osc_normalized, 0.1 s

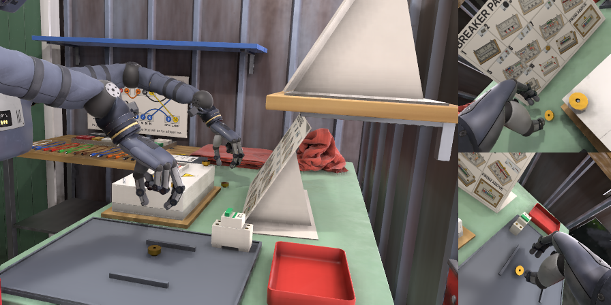R 577 -227 939, 0 1 -100, 100 -6 0, 33, tips 15 23 124, 24 71 126, 6 71 125, -10 40 66, -21 39 59. L 665 307 904, 0 0 -100, -95 31 0, 34, tips 14 -22 124, 24 -71 125, 6 -72 125, -10 -40 66, -21 -39 60. Base. Camera 774 -968 1192, -8 98 -19, 99 9 5

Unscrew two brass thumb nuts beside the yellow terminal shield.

[0.002, 0.132, 0.045, 0.004, -0.010, -0.164, 0.30, 0.000, 0.000, 0.000, 0.000, 0.000, 0.000, 0.000, 0.000, 0.000, 0.000, 0.000, 0.000, 0.000, 0.000, 0.000, -0.019, -0.020, 0.086, 0.000, 0.000, -0.226, 0.29, 0.000, 0.000, 0.000, 0.000, 0.000, 0.000, 0.000, 0.000, 0.000, 0.000, 0.000, 0.000, 0.000, 0.000, 0.000, 0.000, 0.000, 0.000]
